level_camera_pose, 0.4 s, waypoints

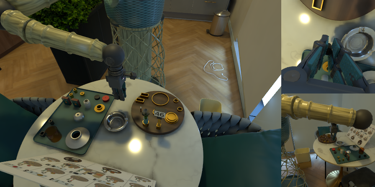R -115 582 543, -1 100 1, -27 1 -96, 11. Camera 1431, -2 72 69, 100 3 0
R471646386499600501473501404011

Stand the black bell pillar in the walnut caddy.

R496645375500600500473500404006
